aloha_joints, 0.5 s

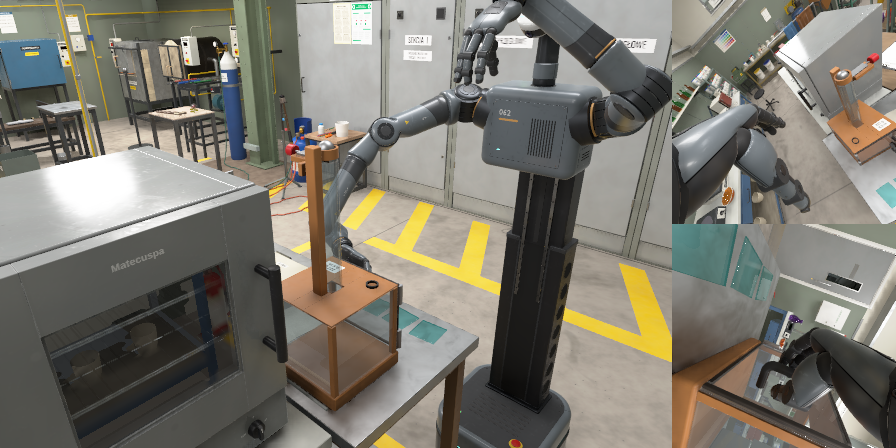R joints 69 45 -128 45 -130 -66 148, 633 -222 995, 82 44 -36, -47 88 1, 23, tips 17 27 123, 26 69 124, 6 65 124, -14 65 122. L joints 99 48 -40 93 73 -112 58, 568 82 1596, 0 0 -100, -100 0 0, 96, tips 17 13 122, 29 -106 124, 6 -107 125, -18 -107 121. Torso joints 880. Camera 1485 593 1725, -64 -65 -41, -70 71 -3
[1.734, 0.837, -0.698, 1.618, 1.281, -1.960, 1.018, 1.00, 0.017, 0.013, 0.122, 0.029, -0.106, 0.124, 0.006, -0.107, 0.125, -0.018, -0.107, 0.121, 1.198, 0.788, -2.227, 0.789, -2.262, -1.147, 2.577, 0.24, 0.017, 0.027, 0.123, 0.026, 0.069, 0.124, 0.006, 0.065, 0.124, -0.014, 0.065, 0.122, 0.880]

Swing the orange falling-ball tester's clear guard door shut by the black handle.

[1.734, 0.838, -0.697, 1.620, 1.282, -1.961, 1.019, 1.00, 0.017, 0.013, 0.122, 0.029, -0.106, 0.124, 0.006, -0.107, 0.125, -0.018, -0.107, 0.121, 1.240, 0.909, -2.221, 0.997, -2.194, -1.066, 2.493, 0.61, 0.016, 0.007, 0.123, 0.027, 0.082, 0.124, 0.006, 0.082, 0.124, -0.016, 0.082, 0.121, 0.880]
